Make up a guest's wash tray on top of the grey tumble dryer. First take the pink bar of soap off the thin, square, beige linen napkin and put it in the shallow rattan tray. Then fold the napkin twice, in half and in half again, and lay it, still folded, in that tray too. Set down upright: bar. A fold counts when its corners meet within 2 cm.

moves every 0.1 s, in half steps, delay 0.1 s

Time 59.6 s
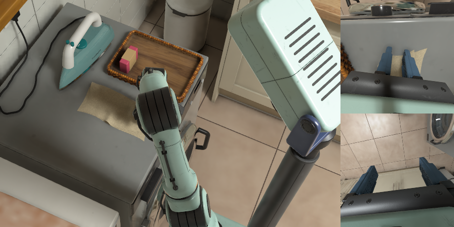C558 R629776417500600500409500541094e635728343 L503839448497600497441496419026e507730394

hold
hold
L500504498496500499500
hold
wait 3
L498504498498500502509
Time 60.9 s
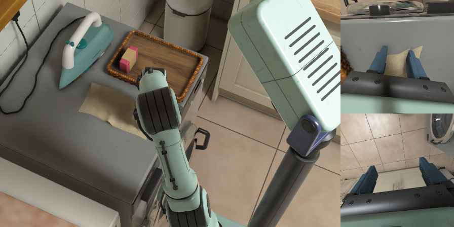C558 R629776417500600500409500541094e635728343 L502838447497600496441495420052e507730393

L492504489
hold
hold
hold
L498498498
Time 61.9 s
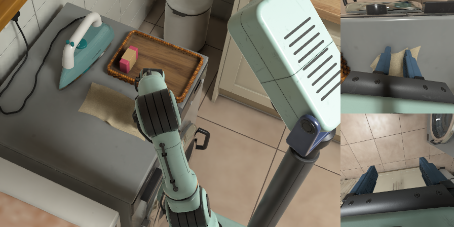C558 R629776417500600500409500541094e635728343 L502838446497600496441495419030e507730392

L504506511502500498500
L501510506502500498500
L502508502502500498500
L500504500502500498497
hold
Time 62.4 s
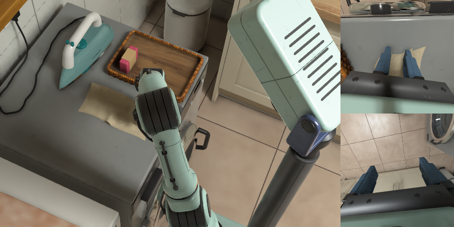C558 R629776417500600500409500541094e635728343 L502839448498600497441497419030e507730394

hold
hold
hold
L500504500
hold
L500506500
hold
L498508500
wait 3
L498506498498500500508
L497506495500500500500
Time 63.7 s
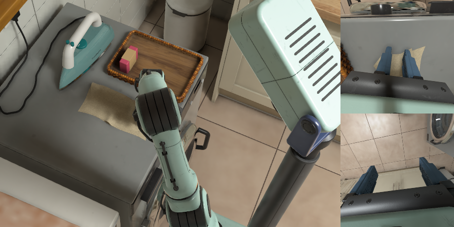C558 R629776417500600500409500541094e635728343 L502839448499600498441498419027e507730393

L495506493500500498506
L495506491
L495506493
hold
hold
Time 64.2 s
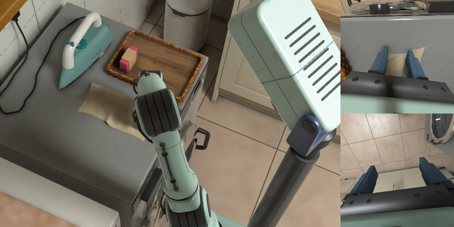C558 R629776417500600500409500541094e635728343 L501839447499600499441499419041e507730392

hold
L499506496500500500506
L497506493
L495506493500498500507
L495508491
L495508491500500498506
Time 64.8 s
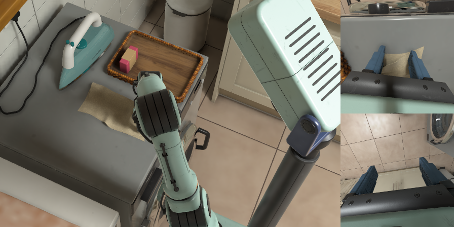C558 R629776417500600500409500541094e635728343 L501839446499600499441499419053e507730392

L493506491
L493506491
hold
hold
hold
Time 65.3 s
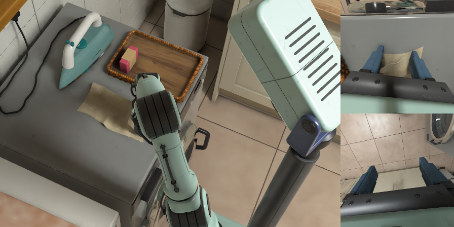C558 R629776417500600500409500541094e635728343 L500839445500600499441499419059e507729391

L503490496
L503470496500500500503
L502446498
L498428500502506500505
L486416502500514498500
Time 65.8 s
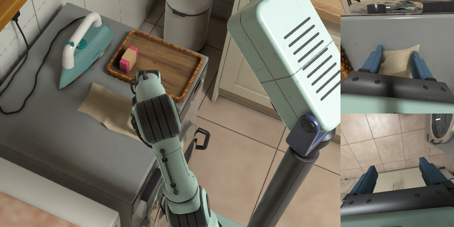C558 R629776417500600500409500541094e635728343 L500831444499600500441499419067e507727385

L473414504500520498503
L469426506500520500500
L477446505500516500500
L487470504
hold
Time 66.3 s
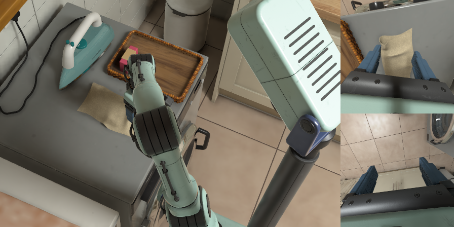C558 R629776417500600500409500541094e635728343 L495817445500600500431500428070e507726378

hold
hold
L500502502500508500497
L501506506500518500492
L501510510500530500500
L502512512500540500494
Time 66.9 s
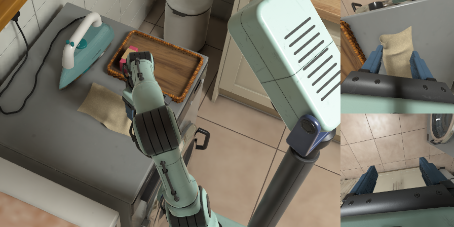C558 R629776417500600500409500541094e635728343 L495817446500600500426500432062e506726380

L502512512500546500500
L502514514500548500494
L502514514500548500500
L502516514500548500495
L502514514500548500500
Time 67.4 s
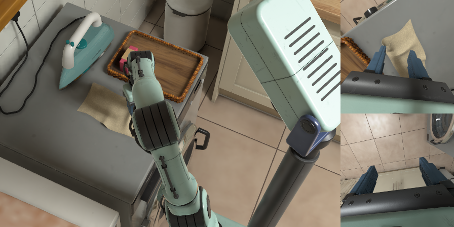C558 R629776417500600500409500541094e635728343 L496820449500600500409500458050e506727383

L502514514500548500494
L504514517500548500500
L502514516500548500494
L502516514500548500500
L502516514500548500495
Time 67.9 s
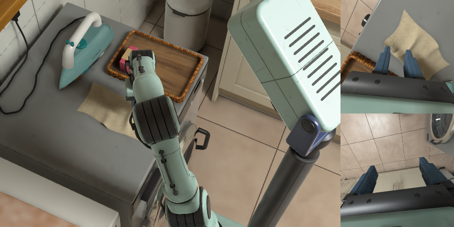C558 R629776417500600500409500541094e635728343 L496823452500600499400500494033e506728387

L502518514500548500500
L504520515500548500496
L502524512500544500500
L503528510502536500500
L501536506502524500500
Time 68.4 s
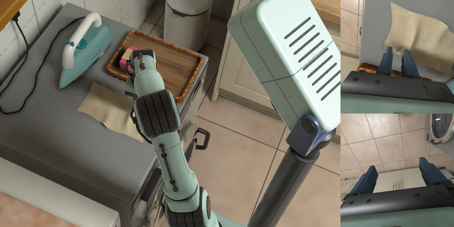C558 R629776417500600500409500541094e635728343 L497828455500600499405500533024e507730393

L500542502500514500500
L500542500
L500538500
L500534498
L498530498
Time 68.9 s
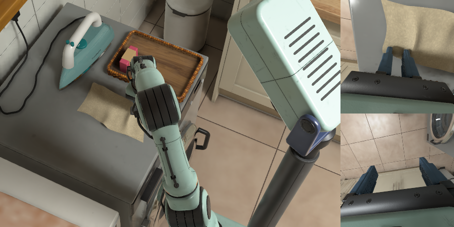C558 R629776417500600500409500541094e635728343 L497835456500600499409500541024e507732397

L498520500
L500510500
hold
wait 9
L500482500
L496462501500500500506
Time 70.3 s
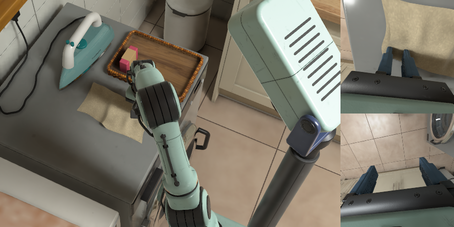C558 R629776417500600500409500541094e635728343 L497839456500600499409500541024e507733399

L481440505
L458436510500500498512
L424450519
L399470528499500496513
L382486531
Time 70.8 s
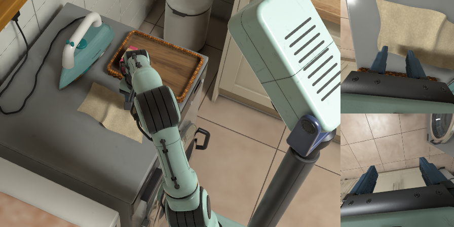C558 R629776417500600500409500541094e635728343 L488828458501600500409501541054e506732397

L378490531498500498511
L383492529500500498500
L391492527500500498504
L414494522500500498500
L437496515
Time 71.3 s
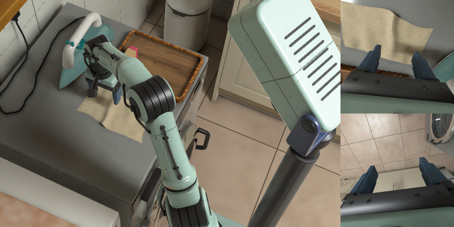C558 R629776417500600500409500541094e635728343 L465825464503600499409504541070e503739407

L466498509
hold
hold
hold
L500520500
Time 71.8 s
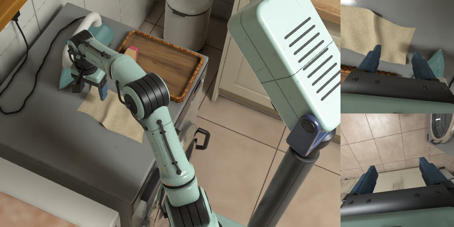C558 R629776417500600500409500541094e635728343 L457825466504600499409504541070e500743412

L500540500
L500558500
L500562500
L500556500
L500544500
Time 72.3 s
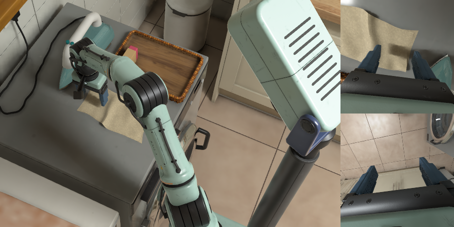C558 R629776417500600500409500541094e635728343 L457836466504600499409504541070e499746415

L500526500
L500512500
hold
hold
hold
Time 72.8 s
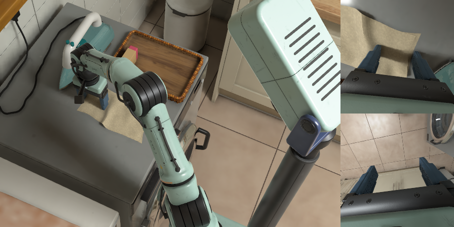C558 R629776417500600500409500541094e635728343 L457839466503600499409504541070e499748416

hold
L502502500
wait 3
L500504500
hold
hold
L507504497
L511504496
L515504494
L519504493
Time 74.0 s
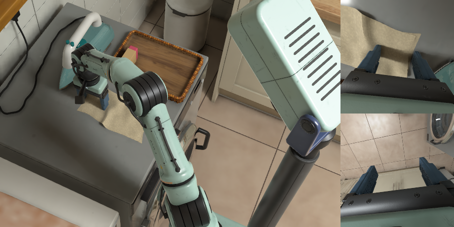C558 R629776417500600500409500541094e635728343 L457839466502600499409503541070e499747415

L519500493
L519496493
L517492492
L515488494
L513484494
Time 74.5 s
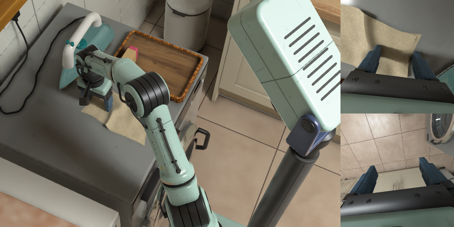C558 R629776417500600500409500541094e635728343 L461839465503600499409504541070e500745414

L515486492
L515488492
L513490494500500500476
L502496500
L487500506500500500460
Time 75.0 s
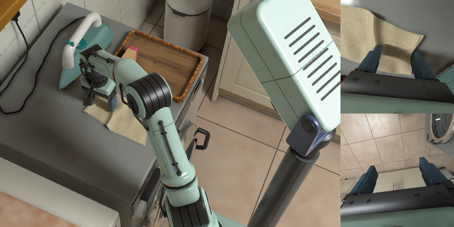C558 R629776417500600500409500541094e635728343 L464836463503600499409504541055e502742411

L476506509500500500478
L472510510500500500479
L476510511
L478508511500500500495
L482504510
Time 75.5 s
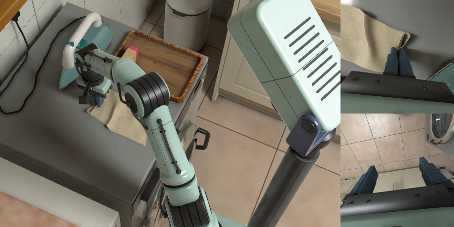C558 R629776417500600500409500541094e635728343 L460837465504600499409504541008e500745413

L487504506
L492504503
hold
hold
hold
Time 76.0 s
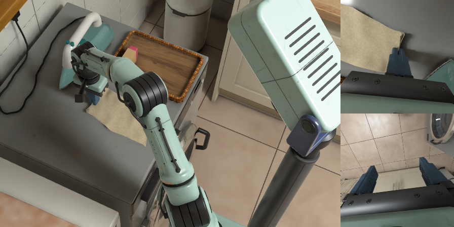C558 R629776417500600500409500541094e635728343 L458837466504600499409504541002e499747415

L505492497503500507500
L511480494506500515500
L520464489511498524500
L526454486510498528500
L529450484510498526500
L531452484509500522500
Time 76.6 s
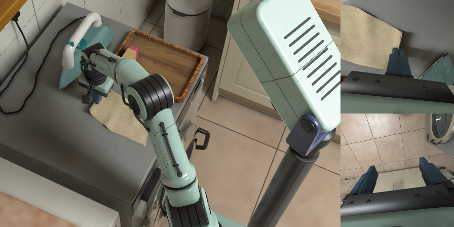C558 R629776417500600500409500541094e635728343 L460832464492600504409491540002e503739408

L531454482508500515500
L535456481506498513500
L537458479504498513500
L540460478504498513500
L540466476506498515500
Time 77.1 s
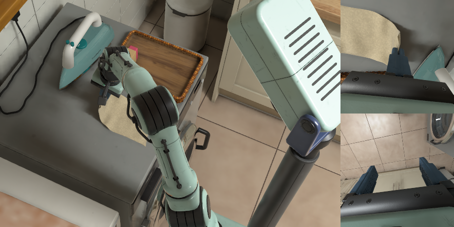C558 R629776417500600500409500541094e635728343 L468821460478597510411476538002e505730390

L542472474508498517500
L546478474509498522500
L546482472508498525500
L546490472510498528500
L546500472510498530500
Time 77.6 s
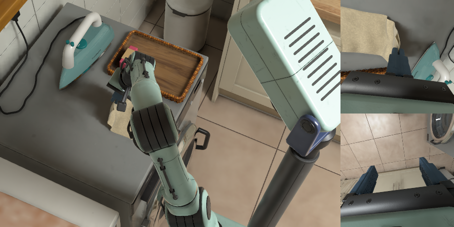C558 R629776417500600500409500541094e635728343 L477816455465593515414462535002e505727380

L544510474512498530500
L544514476512496530500
L542520476512496528500
L542526478510498526500
L539532479509498524500
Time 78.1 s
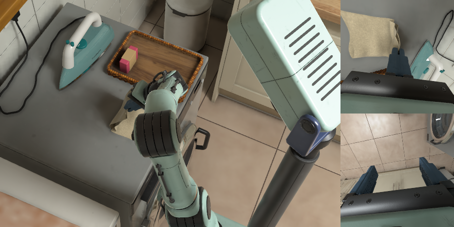C558 R629776417500600500409500541094e635728343 L487817449445581521425441529002e507726377

L537538479507498521500
L533542481508498517500
L531546482506500513500
L529550484
L526554486500498502500
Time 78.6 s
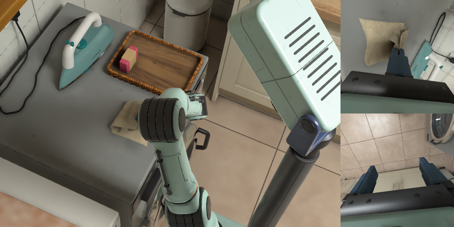C558 R629776417500600500409500541094e635728343 L494825444433570526435428525002e509727387

L522552487
L518546490498498498500
L511530494
hold
L500502498500500498500
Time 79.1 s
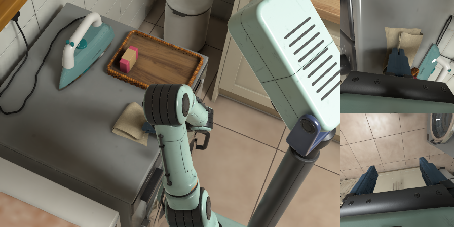C558 R629776417500600500409500541094e635728343 L499836442432569525435428524002e512731399

hold
hold
hold
hold
L504502499500496500500
L508502497500492500500
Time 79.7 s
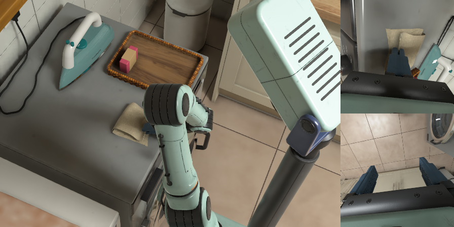C558 R629776417500600500409500541094e635728343 L499836442433570525434429524002e511731398

L513502496500488500500
L513500496500490500500
hold
L502500498500496500500
L500500500
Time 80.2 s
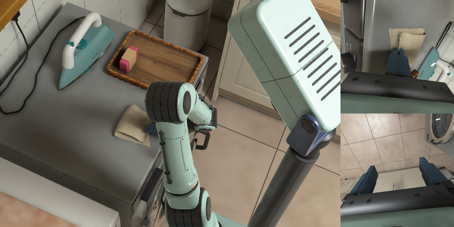C558 R629776417500600500409500541094e635728343 L501836441432570521433429520002e512732401

hold
hold
L500500500500500500520
hold
hold
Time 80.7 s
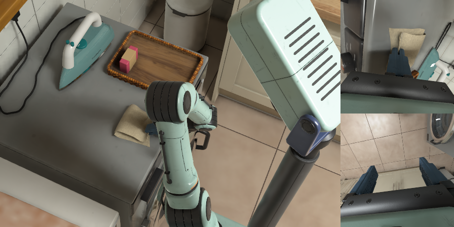C558 R629776417500600500409500541094e635728343 L501836441431570520433428519015e513732401

hold
L502504498
L513494496
L527478492
L536460491503496494500
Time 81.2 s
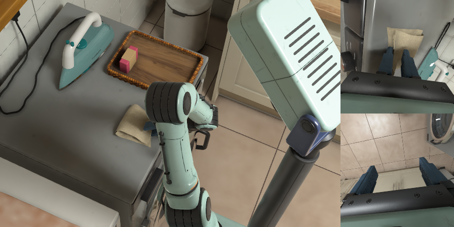C558 R629776417500600500409500541094e635728343 L503834440431570520433429519022e513731399

L534448491506490487505
L519450495509482477500
L506458499512478471500
L495468503515472470500
L490476503515470470504
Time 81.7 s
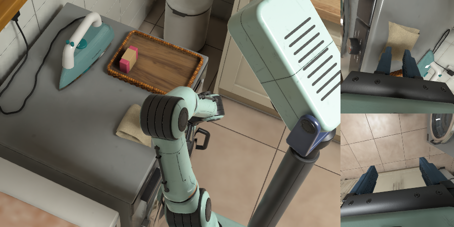C558 R629776417500600500409500541094e635728343 L507824439441579518421439505027e509727385

L488482502515468470500
L486488502514466472500
L484492502514466474500
L484496502514464474500
L482498501512464475500
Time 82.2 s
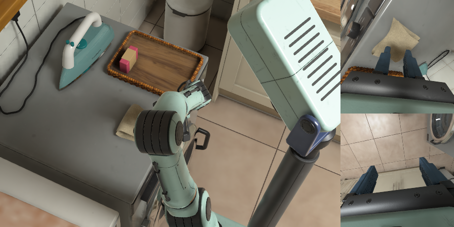C558 R629776417500600500409500541094e635728343 L504822440455588513412459478031e507725376

L480500501510462475503
L480500501510464475500
L482498501510462475500
L482498499507462477500
L482498501505462477500
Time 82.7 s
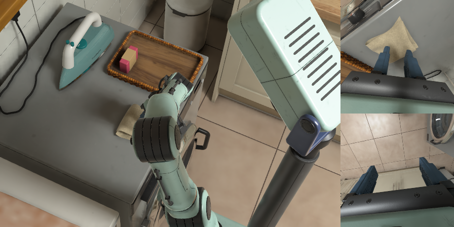C558 R629776417500600500409500541094e635728343 L500821440469595509416478450034e506725373

L482500501505462477500
L482500501505460477503
L482500501503460478500
L482498501501460478500
L482498501499460480500
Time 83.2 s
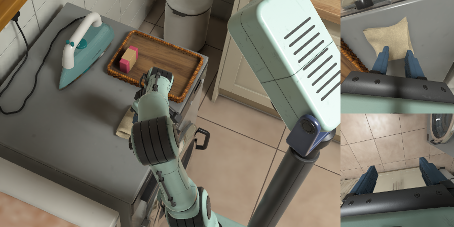C558 R629776417500600500409500541094e635728343 L496821440483598505430492429037e506725372

L482498501499460480500
L482498499497462479500
L484500500497464481503
L486500500498472486500
L490500501497480490500
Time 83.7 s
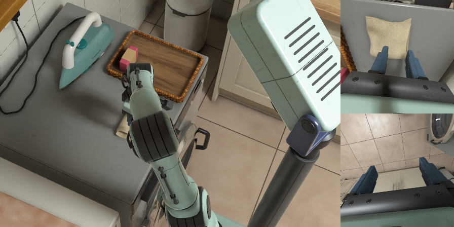C558 R629776417500600500409500541094e635728343 L492821440497600501453499412040e505726375

hold
L498500500498496498500
L500500500
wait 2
L493514505500498500500
L486530510500496500500
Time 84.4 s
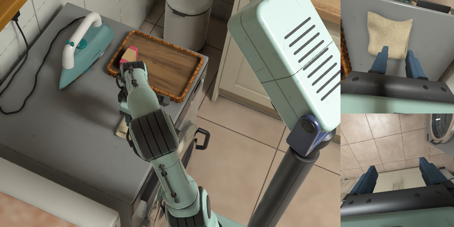C558 R629776417500600500409500541094e635728343 L491821440501600500459500409040e505726377

L480548513500492500500
L478554515500492500500
L482552512
L491546507502496500500
L502538500
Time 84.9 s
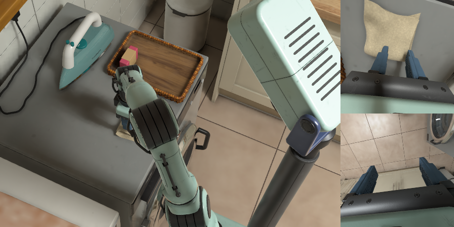C558 R629776417500600500409500541094e635728343 L488831443501600499463500407040e505728386

L507534497
L509528495500500500497
L508524497500500500509
L507516497
hold
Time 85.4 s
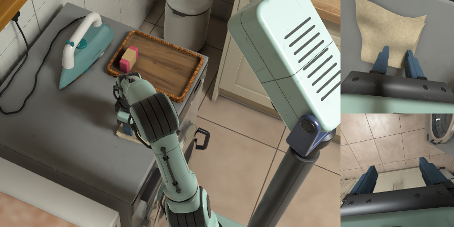C558 R629776417500600500409500541094e635728343 L489838443501600500464500407039e505729389

L500502500
hold
hold
hold
hold
hold
L500502500
L500504500
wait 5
L508502497498498500500
L523502493498494500500
L540502488500492500500
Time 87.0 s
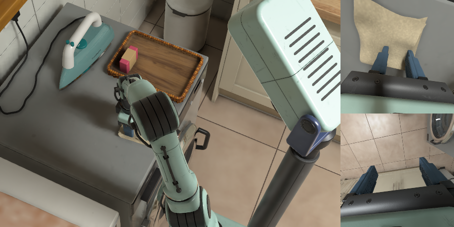C558 R629776417500600500409500541094e635728343 L489838443501600500464500407039e505729389

L551502485500490500500
L555502484500490500500
L557502484500488500500
L553502483500490500500
L549502485500490500500
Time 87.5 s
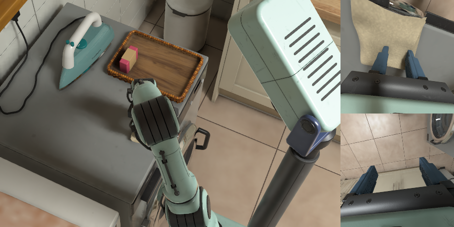C558 R629776417500600500409500541094e635728343 L499838440500600500471500404039e506728386

L534502489
L519502495
L506502499500498498500
hold
hold
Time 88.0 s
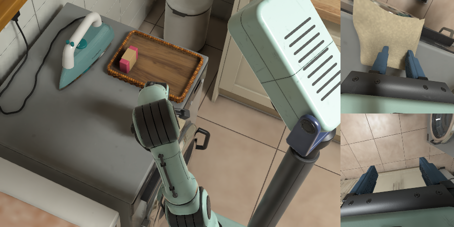C558 R629776417500600500409500541094e635728343 L506838437500600500476500403039e506727384

L500502500
L500492500
L500472500
L502452498500506502500
L505442497501512506500
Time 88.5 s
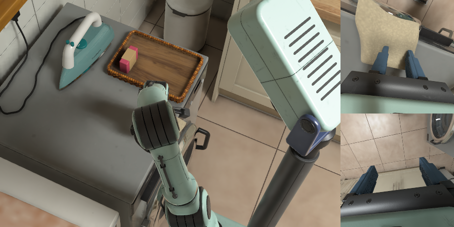C558 R629776417500600500409500541094e635728343 L506836437501600500476500403039e506727383

L511448496502524512503
L515464492502532516500
L518480490501538518500
L520490491501540520500
L520494491499540522500
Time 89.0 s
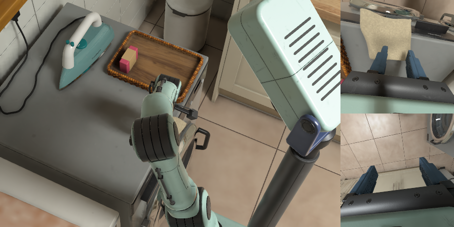C558 R629776417500600500409500541094e635728343 L509827436489599503454497411042e506725374

L522494489499540522500
L520496489497540522503
L520496489497540522500
L520496489495540521500
L520496491493540521500
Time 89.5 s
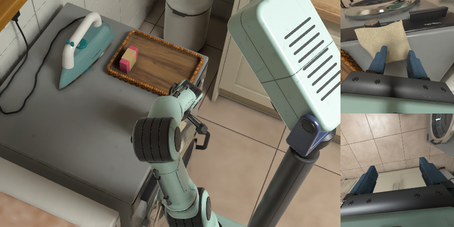C558 R629776417500600500409500541094e635728343 L513826433475597506432487427045e507725373

L520496489493538523500
L520496491491538523500
L522498489490538525503
L520498491488536525500
L520502491488536527504
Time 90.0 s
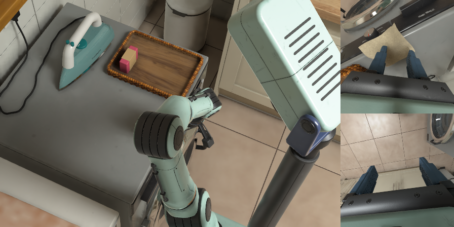C558 R629776417500600500409500541094e635728343 L518825431461591510418470451045e508725376

L520504491488534527500
L520506489488534529506
L520508491487532531500
L520512491485530532500
L519516493485528532500
